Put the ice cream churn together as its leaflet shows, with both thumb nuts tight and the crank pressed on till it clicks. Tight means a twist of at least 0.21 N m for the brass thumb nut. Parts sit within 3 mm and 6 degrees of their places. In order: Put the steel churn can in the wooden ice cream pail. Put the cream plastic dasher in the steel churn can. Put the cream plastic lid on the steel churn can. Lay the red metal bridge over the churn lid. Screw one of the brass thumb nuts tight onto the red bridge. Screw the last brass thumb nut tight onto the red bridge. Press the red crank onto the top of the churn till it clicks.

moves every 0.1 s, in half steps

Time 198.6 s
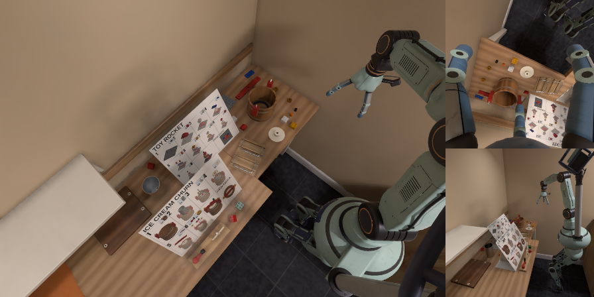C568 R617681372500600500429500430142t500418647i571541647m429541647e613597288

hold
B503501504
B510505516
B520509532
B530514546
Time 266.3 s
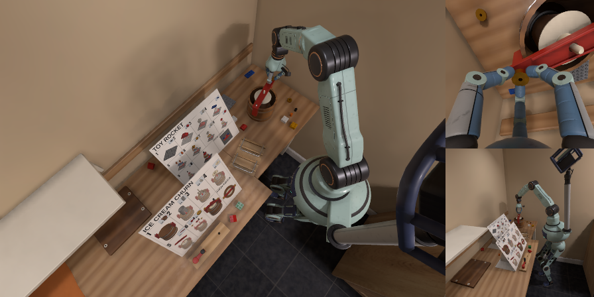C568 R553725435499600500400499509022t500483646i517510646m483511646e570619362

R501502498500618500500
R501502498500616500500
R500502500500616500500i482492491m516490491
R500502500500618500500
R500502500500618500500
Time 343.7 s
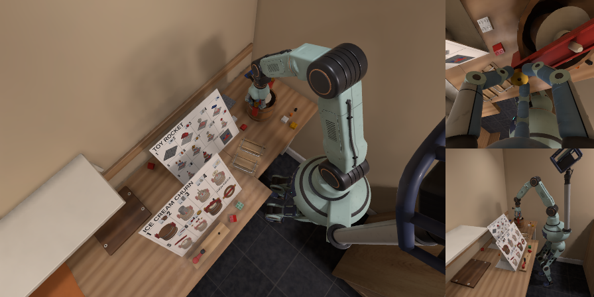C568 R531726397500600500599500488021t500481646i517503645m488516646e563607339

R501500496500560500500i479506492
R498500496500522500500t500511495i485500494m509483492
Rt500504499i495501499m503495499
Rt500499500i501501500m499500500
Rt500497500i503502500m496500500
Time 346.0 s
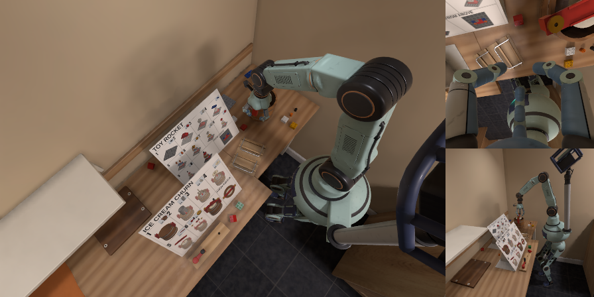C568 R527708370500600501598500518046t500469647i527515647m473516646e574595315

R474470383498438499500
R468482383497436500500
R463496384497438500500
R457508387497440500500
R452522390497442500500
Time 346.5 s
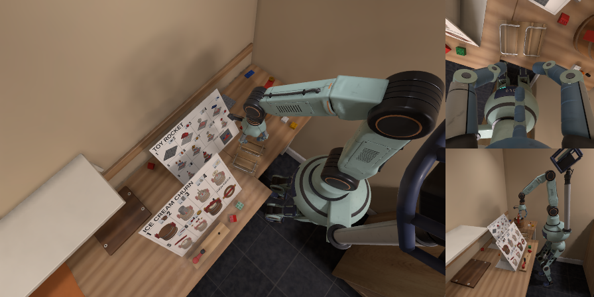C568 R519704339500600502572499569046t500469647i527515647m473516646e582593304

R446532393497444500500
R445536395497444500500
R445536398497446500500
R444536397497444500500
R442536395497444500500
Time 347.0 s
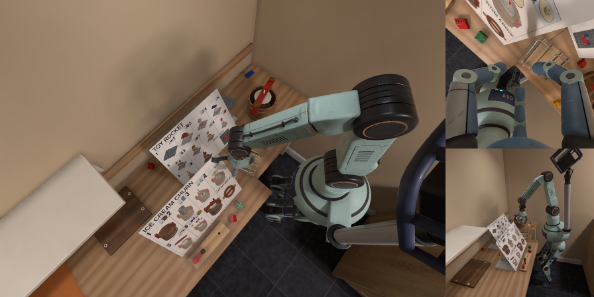C568 R505713310501600502528498596046t500469647i527515647m473516647e571595304

R441540397497446500500
R441542400496446502500
R442544395496444502500
R446542391499444502500
R448540392499446502500
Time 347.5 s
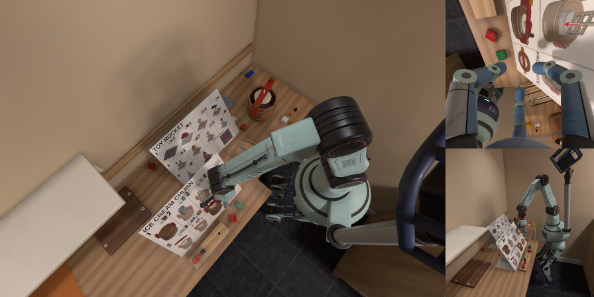C568 R490724282501600502477499597046t500469647i527515647m473516647e552603297

R445540392497446500500
R442540395497444500500
R442542395499444502500
R442542395499444502500
R442542395497444500500
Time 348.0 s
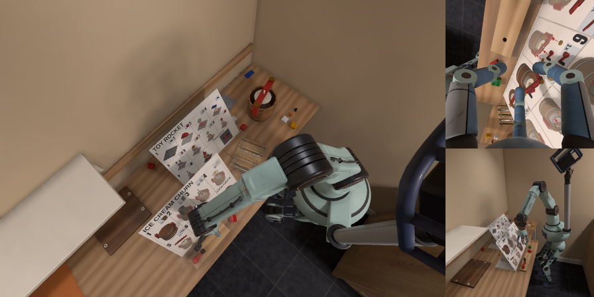C568 R475734254501600502432499573046t500469647i527515647m473516647e536616282

R441540394497444500500
R442538395499446502500
R448538400499448502500
R455536411499454502500
R464528432499464502500
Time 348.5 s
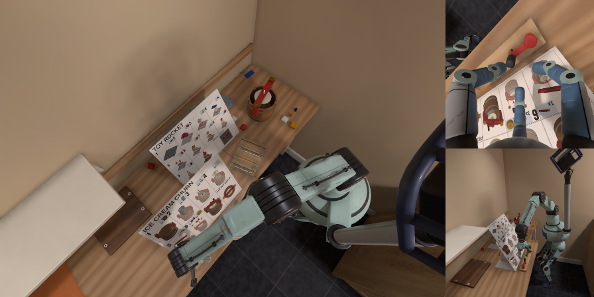C568 R461744228501600502405500533046t500469647i527515647m473516647e524637266

R474520454497476500500
R487510475497488500500
R495504493499496502500
hold
R500500500499500502500
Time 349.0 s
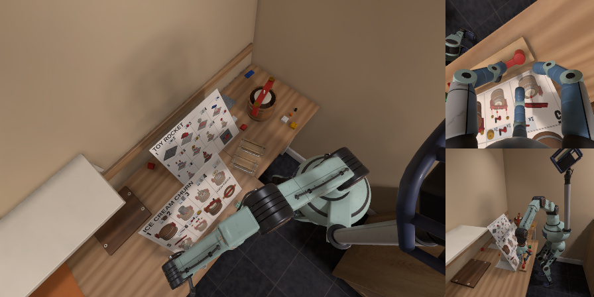C568 R457746221500600501402500521046t500469647i527515647m473516647e522643262

hold
hold
R501524496
R502548491
R502558491
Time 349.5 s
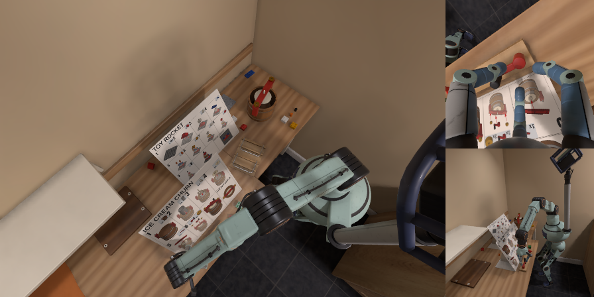C568 R458751220500600500402500521046t500469647i527515647m473516647e521646261

R501554496
R500544500
R499532502
R500518500
hold
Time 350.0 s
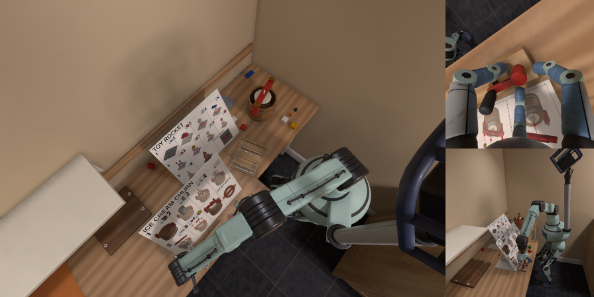C568 R458762220500600500402500521046t500469647i527515647m473516647e519652260

hold
Rt500505500i496498500m504497500
hold
Rt500505500i496498500m504498500
Rt500505500i496498500m504498500
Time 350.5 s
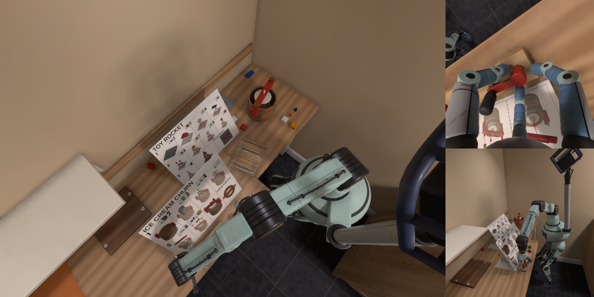C568 R458762220500600500402500521036t500474647i523513647m477513647e519652259

Rt500505500i496498500m504498500
Rt500505500i496497500m504498500
Rt500505500i496497500m504498500
Rt500503500i496497500m504497500
Rt500499500i495498500m504497500
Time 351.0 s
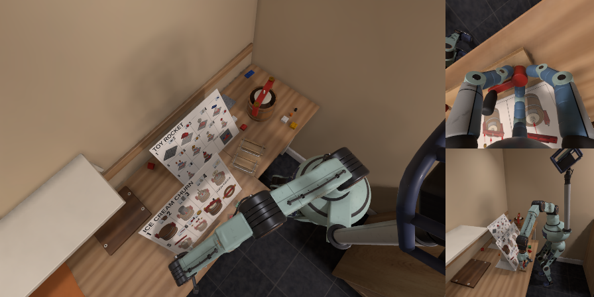C568 R458762220500600500402500521024t500480647i517510647m483510647e519652259

Ri495498500m504497500
Rt500504498i496498498m503498498
Rt500510497i490495495m510495495
Rt500515494i485492491m515492491
Ri484491490m517491490
hold
Rm516491491
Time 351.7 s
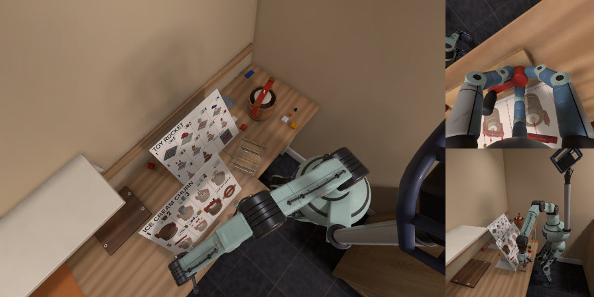C568 R458762220500600500402500521020t500482646i515508646m484509646e519652259

hold
Ri484492491
hold
R500498500
R500484500
R500466500
R502448501
R502442501
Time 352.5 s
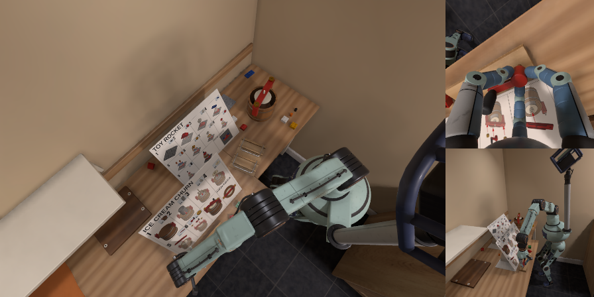C568 R458755220500600500402500521020t500482646i515509646m484509646e520648260

R500450500
R500462500
R500480500
hold
hold
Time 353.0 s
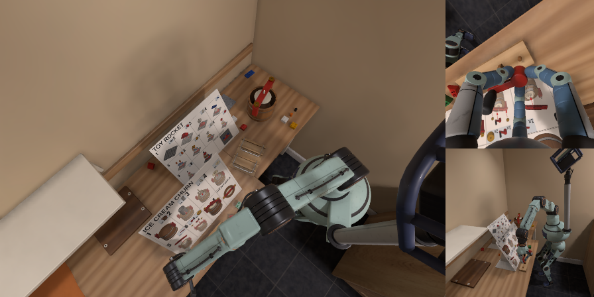C568 R458747220500600500402500521020t500482646i515509646m484509646e522643262

hold
R510496522
R522490545
R536482568501498498500
R549478584503496500500
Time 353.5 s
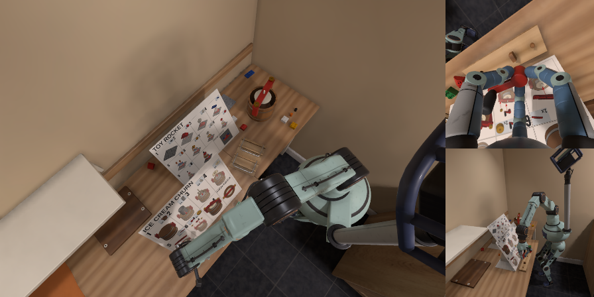C568 R464744231500600501402500520020t500482646i515509646m484509646e525635267

R554474597
R557472602501498498500t500513494i484493492m516492492
R555472605503496497500
R555472608
R555474608504498498500
